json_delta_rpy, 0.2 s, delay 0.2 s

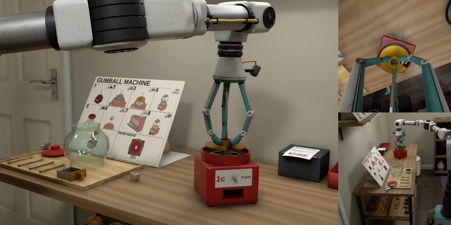R 637 -502 147, -1 2 -100, -78 -63 -1, 29, tips 0 -21 199, 17 9 199, -18 10 199. Base. Camera -155 -1017 359, 74 65 -15, 66 -75 0

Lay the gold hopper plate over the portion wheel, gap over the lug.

{"arm": {"position": {"x": 0.2, "y": -0.2, "z": -1.3}, "grip": 0.08}}
